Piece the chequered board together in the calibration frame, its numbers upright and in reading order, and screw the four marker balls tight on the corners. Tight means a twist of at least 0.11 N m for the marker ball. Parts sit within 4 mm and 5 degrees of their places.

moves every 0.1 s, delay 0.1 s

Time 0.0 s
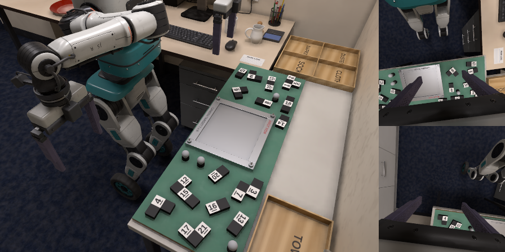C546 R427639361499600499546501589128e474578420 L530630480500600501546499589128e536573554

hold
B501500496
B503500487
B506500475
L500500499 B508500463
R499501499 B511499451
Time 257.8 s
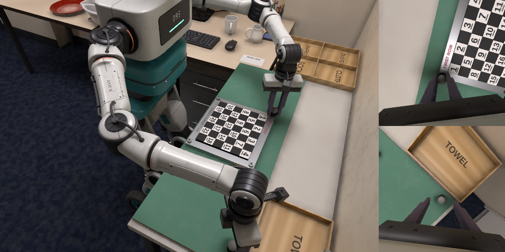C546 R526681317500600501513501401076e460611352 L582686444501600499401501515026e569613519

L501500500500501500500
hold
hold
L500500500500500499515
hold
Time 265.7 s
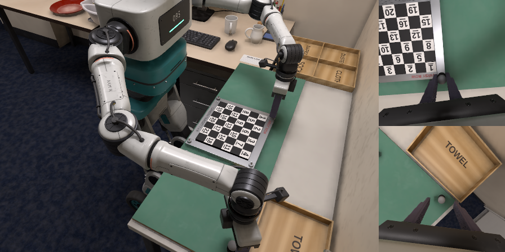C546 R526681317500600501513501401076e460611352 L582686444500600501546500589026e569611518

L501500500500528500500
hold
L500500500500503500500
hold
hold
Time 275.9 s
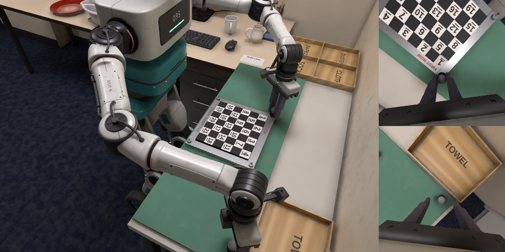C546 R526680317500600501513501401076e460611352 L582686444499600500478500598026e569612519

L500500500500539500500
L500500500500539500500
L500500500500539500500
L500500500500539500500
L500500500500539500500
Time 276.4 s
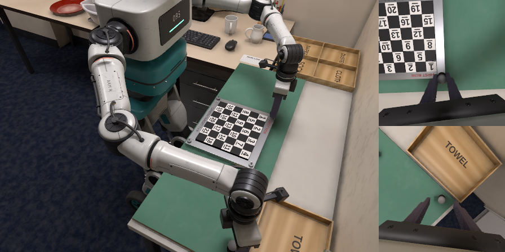C546 R526681317500600501513501401076e460611352 L582686444500600500550500586026e569611518

L500500500500530500500
L500500500500514500500
hold
hold
L500500500500500500515
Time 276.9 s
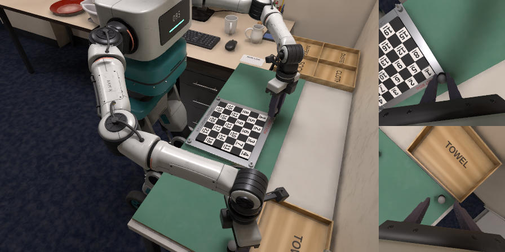C546 R526681317500600501513501401076e460611352 L582686444500600501577500564026e569610518

hold
hold
hold
hold
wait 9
L500500500500493500500
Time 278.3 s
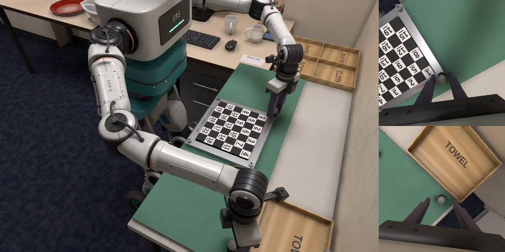C546 R526681317500600501513501401076e460611352 L582686444500600501577500564041e569610518

L500500500500481500500
L500500500500472500500
L500500500500470500500
L500500500500470500500
L499500500500470500500
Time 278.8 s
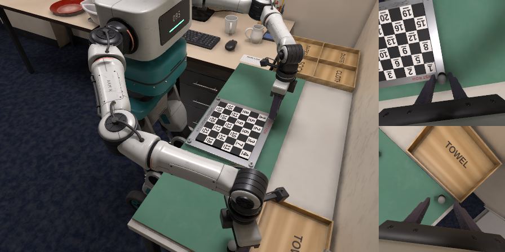C546 R526681317500600501513501401076e460611352 L582686444500600501538500592041e569611518

L499500500500470500500
L500500501500470500500
L500500501500470500500
L500500500500470500500
L500500500500470500500
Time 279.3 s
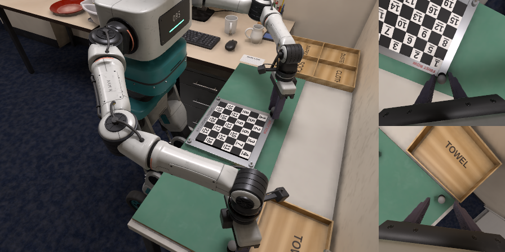C546 R526681317500600501513501401076e460611352 L582686444499600500481500598041e569612519

L500500500500470500500
L500500500500470500500
L501500499500470500500
L501500499500470500500
L500500500500470500500
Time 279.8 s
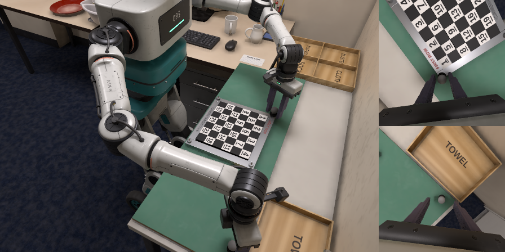C546 R526681317500600501513501401076e460611352 L582686444499600500430499572041e569613518

L499500500500470500500
L500500500500470499500
L500500500500470499500
L499500500499470500500
L500500501499470500500
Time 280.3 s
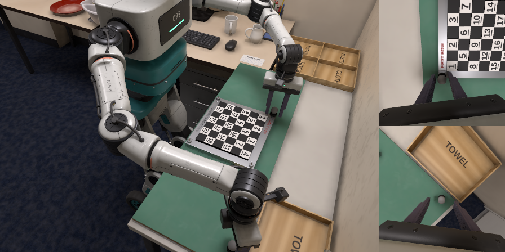C546 R526681317500600501513501401076e460611352 L582686444500600499402500522041e569614519

L500500501500470500500
L500500500500470500500
L500501499500470500500
L500501500500470500500
L500500500500470500500
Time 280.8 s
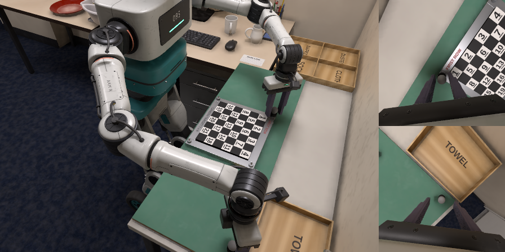C546 R526681317500600501513501401076e460611352 L582686445500600499405500470041e569615519

L500499500500470500500
L500500500500476500500
L500500500500489500500
hold
hold
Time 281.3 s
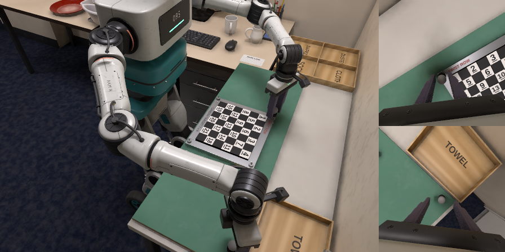C546 R526681317500600501513501401076e460611352 L582686445500600499423500436041e568615518

L501500500
hold
hold
hold
L500500500500500500496
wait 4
L500500500500500500496
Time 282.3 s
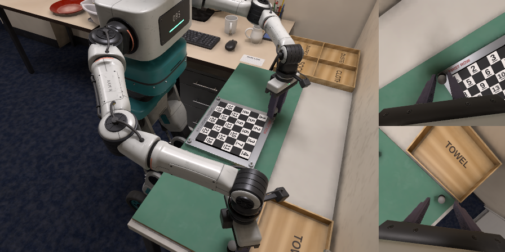C546 R526681317500600501513501401076e460611352 L582686445500600499423500436037e568615518

hold
L500500500500500500496
hold
L500500500500500500496
hold
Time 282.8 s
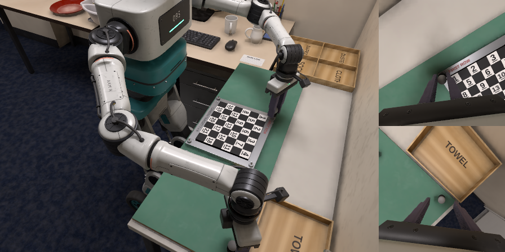C546 R526681317500600501513501401076e460611352 L582686445500600499423500436026e568615518

L500500501500500500496
hold
hold
hold
L500500500
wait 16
L500500500500509500500
L500500500500525500500
L500500500500535500500
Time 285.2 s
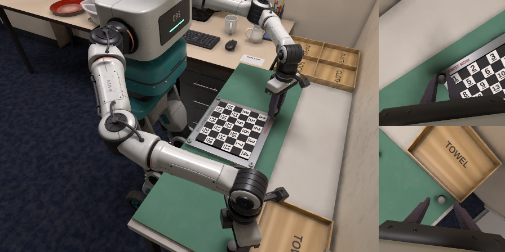C546 R526681317500600501513501401076e460611352 L582686445500600499416500445026e568615518

L500500500500538500500
L500500500500539500500
L500500500500539500500
L500500500500539500500
L500500500500539500500
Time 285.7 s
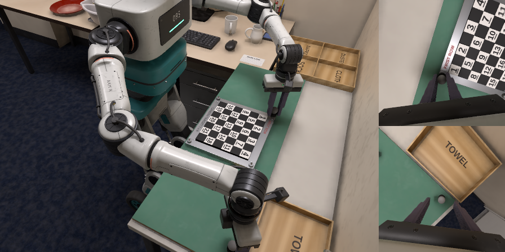C546 R526681317500600501513501401076e460611352 L582686444500600499401500516026e569614519

L500500500500539500500
L500500500500539500500
L500500500500539500500
L500500500500539500500
L500500501500539500500
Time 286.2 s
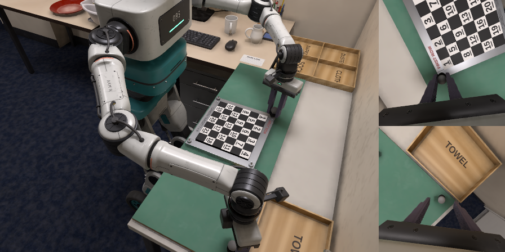C546 R526681317500600501513501401076e460611352 L582686444499600500438500579026e569612519

L500500501500539500500
L500500500500538500500
L500500500500538500500
L500500500500539500500
L500500500500539500500
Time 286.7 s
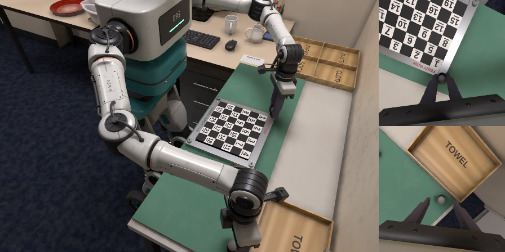C546 R526681317500600501513501401076e460611352 L582686444499600500500500600026e569612519

L500500500500539500500
L500500500500539500500
L500500500500539500500
L500500500500530500500
L500500500500514500500
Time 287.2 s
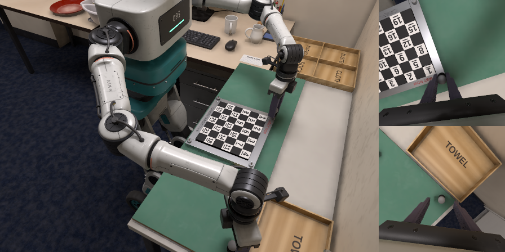C546 R526681317500600501513501401076e460611352 L581686444499600501572500569026e569611518

hold
hold
L500500500500500500515
hold
hold
hold
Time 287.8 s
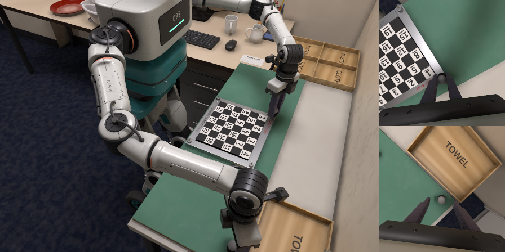C546 R526681317500600501513501401076e460611352 L581686444499600501577500564026e569611518

hold
hold
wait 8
L500500500500493500500
L500500500500481500500
L500500500500472500500
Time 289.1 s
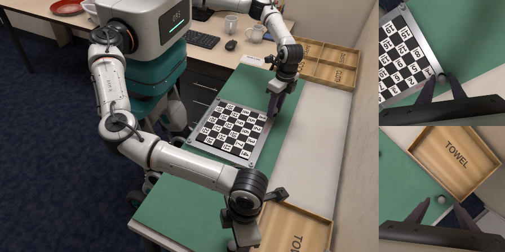C546 R526681317500600501513501401076e460611352 L581686444499600500568500574041e569611519

L500500500500470500500
L500500500500470500500
L500500500500470500500
L500500500500470500500
L500500500500470500500
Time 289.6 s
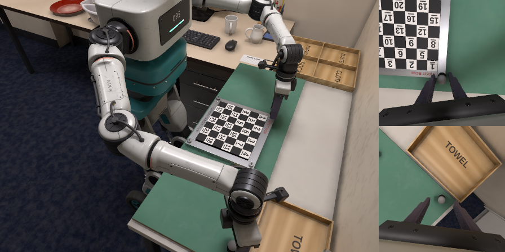C546 R526681317500600501513501401076e460611352 L582686444499600500522500598041e569611519

L500501500500470500500
L501501500500470500500
L501500500500470500500
L500499499500470500500
L500500499500470500500
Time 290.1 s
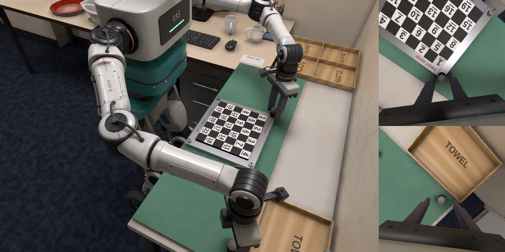C546 R526681317500600501513501401076e460611352 L582686444499600500459500591041e569612519

L500500500500470500500
L500500500499470500500
L500500500500470500500
L500500500500470500500
L500500500500470500500
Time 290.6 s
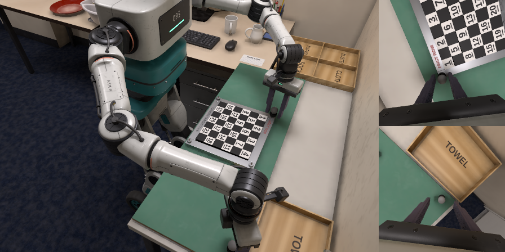C546 R526681317500600501513501401076e460611352 L582686444500600499416500554041e569613519

L500500501500470500500
L499500500500470500500
L499500500500470500500
L500500500500470500500
L500500500500470499500
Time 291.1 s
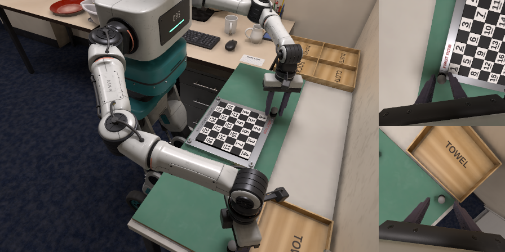C546 R526681317500600501513501401076e460611352 L582686445500600499400500499041e569614519

L500500499500470499500
L500500499500470500500
L501500500500470500500
L501500501500470500500
L500500501500476500500
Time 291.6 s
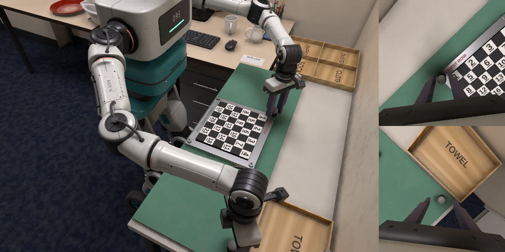C546 R526681317500600501513501401076e460611352 L582686444501600500414501449041e568615518

L500500500500489500500
L500500500
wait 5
L500500500500500500496
hold
hold
hold
hold
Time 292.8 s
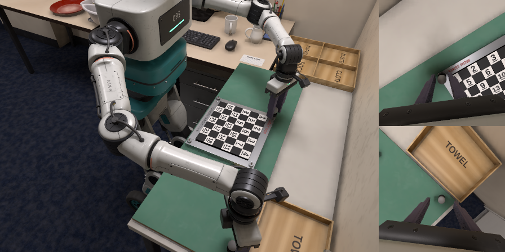C546 R526681317500600501513501401076e460611352 L582686445501600500423501436041e568616518

L499500500500500500496
hold
L500500500500500500496
hold
L500500500500500500496
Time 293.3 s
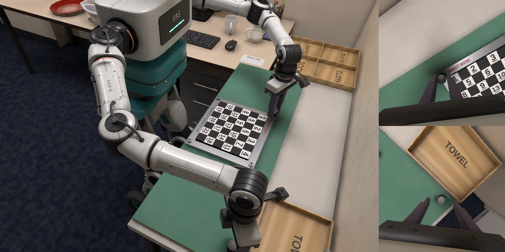C546 R526681317500600501513501401076e460611352 L582686445501600500423501436029e568616518

hold
L500500500500500500496
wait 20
L500500500500509500500
L500500500500525500500
L500500500500535500500
